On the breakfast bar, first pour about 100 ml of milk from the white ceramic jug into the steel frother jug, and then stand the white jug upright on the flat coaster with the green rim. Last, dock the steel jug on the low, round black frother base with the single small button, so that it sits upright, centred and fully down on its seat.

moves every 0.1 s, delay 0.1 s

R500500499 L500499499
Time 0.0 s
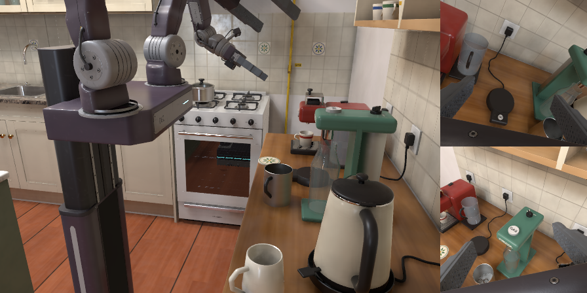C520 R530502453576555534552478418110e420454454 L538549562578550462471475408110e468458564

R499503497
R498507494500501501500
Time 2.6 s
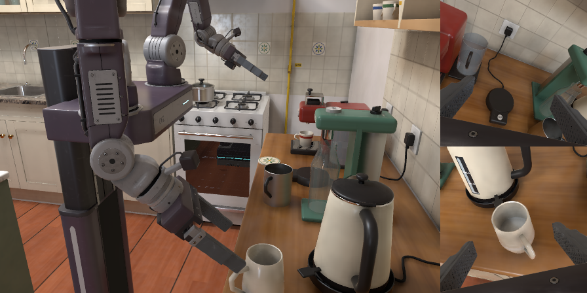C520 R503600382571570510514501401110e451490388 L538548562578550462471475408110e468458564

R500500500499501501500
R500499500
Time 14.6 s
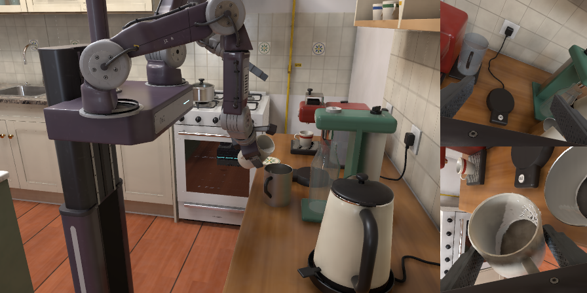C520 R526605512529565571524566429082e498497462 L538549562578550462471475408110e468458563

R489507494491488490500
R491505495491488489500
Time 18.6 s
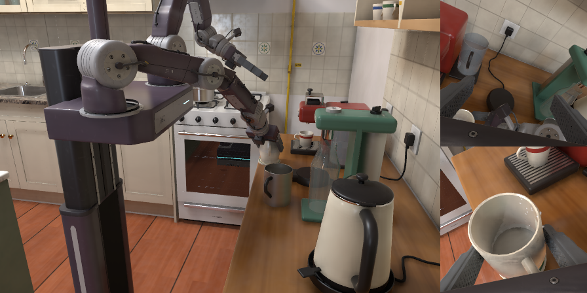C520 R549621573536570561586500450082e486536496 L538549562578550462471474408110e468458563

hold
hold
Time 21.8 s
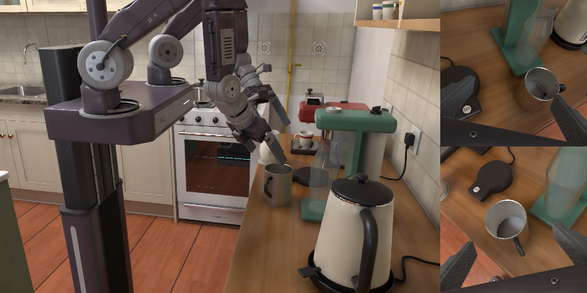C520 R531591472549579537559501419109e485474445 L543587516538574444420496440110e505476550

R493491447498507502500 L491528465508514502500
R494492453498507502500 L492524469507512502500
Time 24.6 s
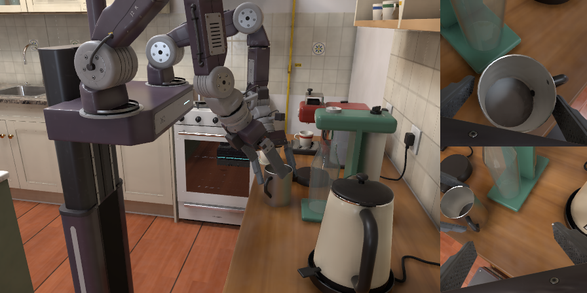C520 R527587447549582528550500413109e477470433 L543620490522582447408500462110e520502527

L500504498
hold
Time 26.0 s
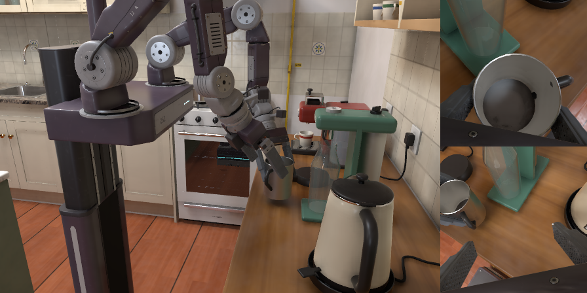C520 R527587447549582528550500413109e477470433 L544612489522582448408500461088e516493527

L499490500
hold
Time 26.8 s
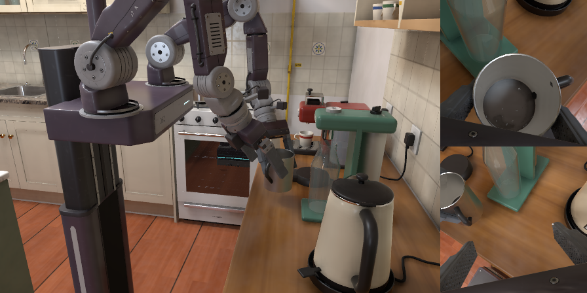C520 R527587447549582528550500413109e477470433 L545609490522582448408500461088e516491529

L526498528499493499500
L534498536500491500500
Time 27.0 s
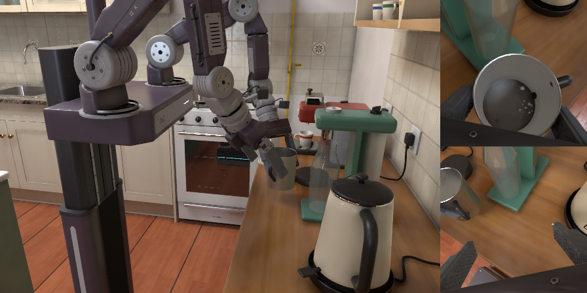C520 R527587447549582528550500413109e477470433 L549609495525582448410500457087e517492534

L539498540500490500500
L541498543500489499500
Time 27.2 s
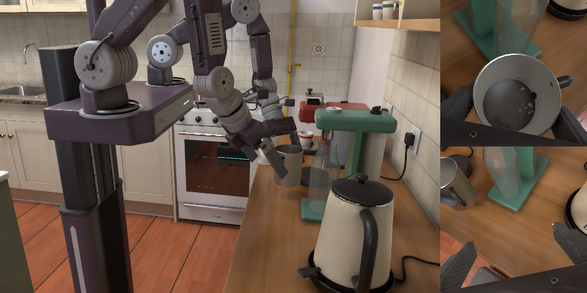C520 R527587447549582528550500413109e477470433 L557609502527582450413499451087e518493539

L541498543501489499500
L540498542501489499500
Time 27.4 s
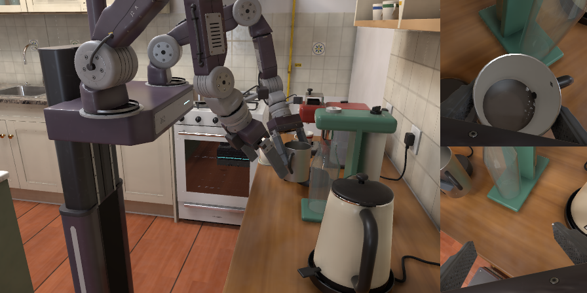C520 R527587447549582528550500413109e477470433 L566609511531582452417499445087e519496544

L538499540500490499500
L529505531500492499500
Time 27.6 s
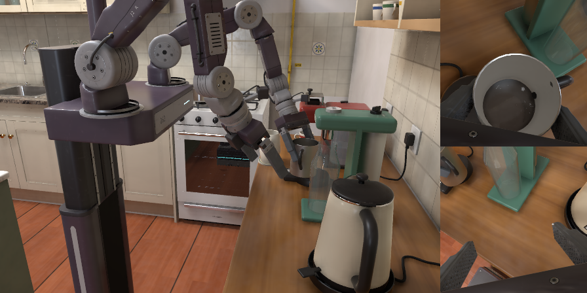C520 R527587447549582528550500413109e477470433 L574609520535582454421499439088e519499549

L519511520501494499500
L509512509
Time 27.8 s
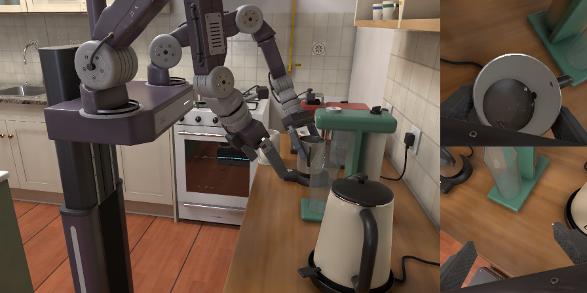C520 R527587447549582528550500413109e477470433 L580611526537582456424499435087e521503551

L502509502
L499504499
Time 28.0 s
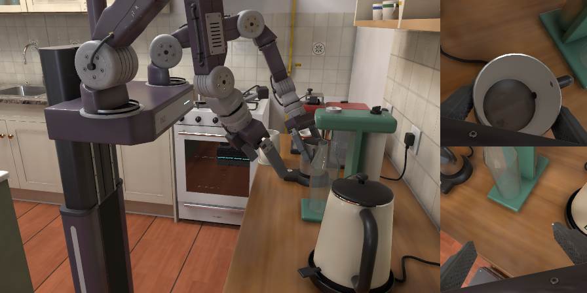C520 R528587447549582528550500413109e477470433 L582614527538582457425500433088e521505551

hold
hold
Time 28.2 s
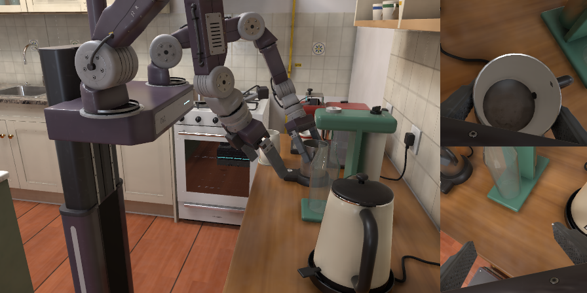C520 R527587447549582528550500413109e477470433 L582615527539582457425500433088e521505551

hold
L498500499500500500523
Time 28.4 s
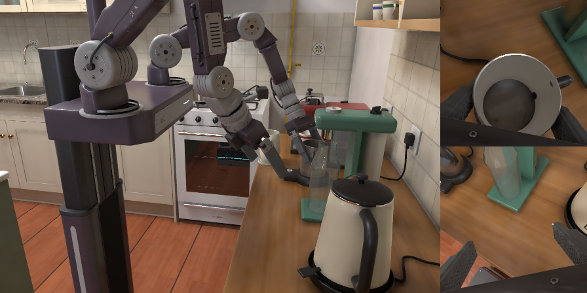C520 R527587447549582528550500413109e477470433 L582615527539582457425500433087e521505551

hold
hold
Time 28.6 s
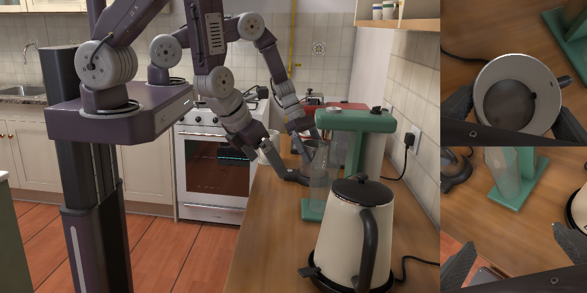C520 R527587447549582528550500413109e477470433 L582615527538582457425500433107e521505551

hold
hold
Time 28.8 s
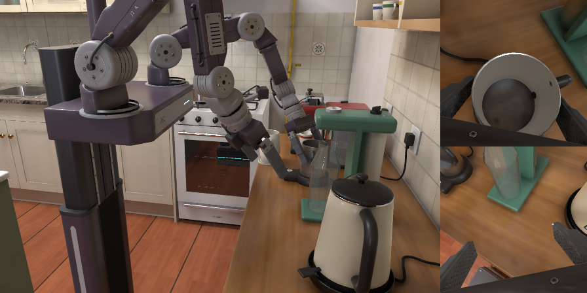C520 R527587447549582528550500413109e477470433 L582615527538582457425500433110e521505551

L497495502
L494490505
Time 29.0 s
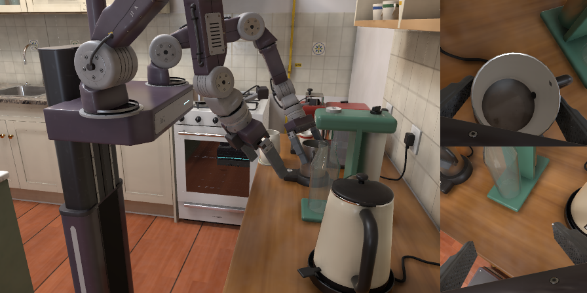C520 R527587447549582528550500413109e477470433 L582615527538582457425500433110e521505551

L490481510
L486473514
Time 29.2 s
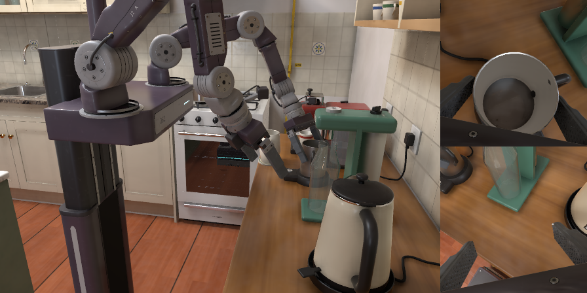C520 R527587447549582528550500413109e477470433 L580612529539582457426500433110e520501552

L481466519
L478462522
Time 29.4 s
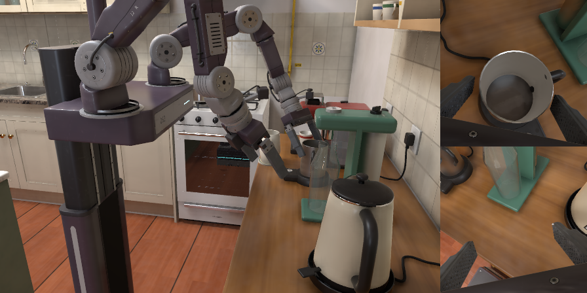C520 R527587447549582528550500413109e477470433 L578606532539582457426501433110e517494555

L479463520
L482469517
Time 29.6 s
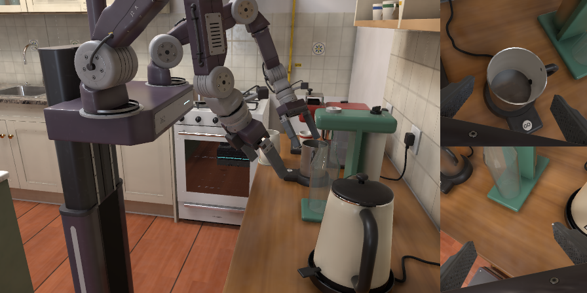C520 R527587447549582528550500413109e477470433 L573598537539582458426501433110e512487557

L487478512
L492486507
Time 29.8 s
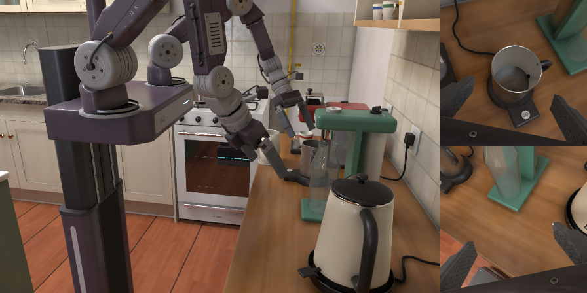C520 R527587447549582528550500413109e477470433 L570592540539582458426501433110e509483559

hold
L498498500
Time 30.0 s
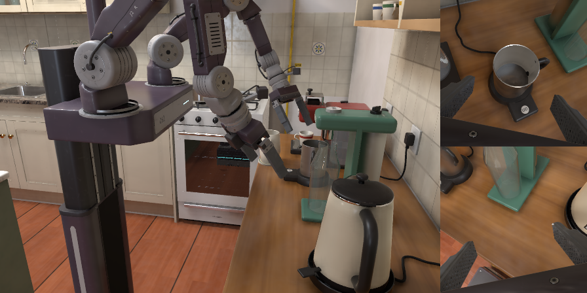C520 R527587447549582528550500413109e478470433 L569590542539582457426501433110e508482559

hold
hold
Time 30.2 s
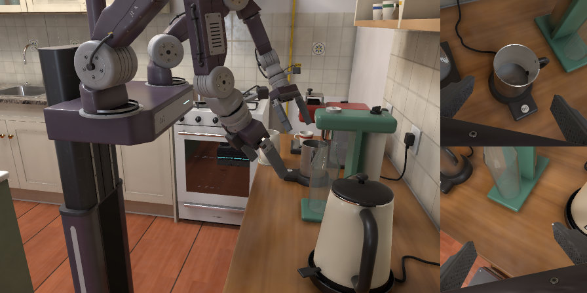C520 R527587447549582528550500413109e478470433 L569590541539582457426500433110e508482559

hold
hold
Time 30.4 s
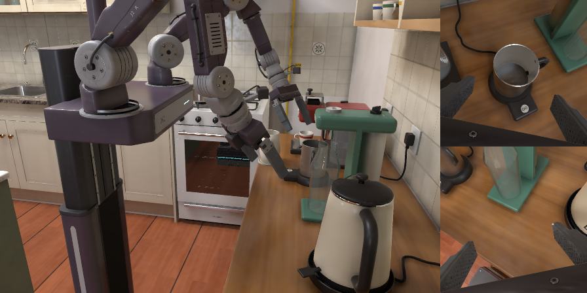C520 R527587447549582528550500413109e477470433 L569590541538582457426500433110e508482559

hold
hold
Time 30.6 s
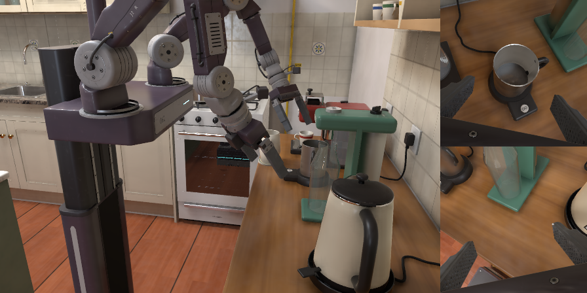C520 R527587447549582528550500413109e477470433 L569590541539582457426500433110e508482559

hold
hold
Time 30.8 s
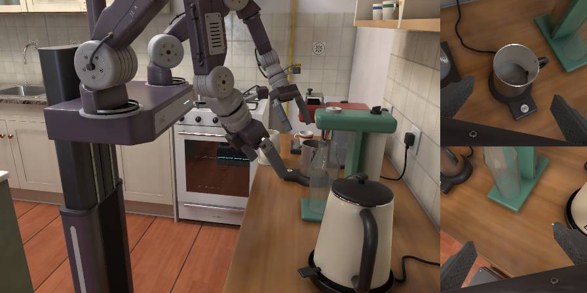C520 R527587447549582528550500413109e478470433 L569590541538582457425500433110e508482559

hold
hold
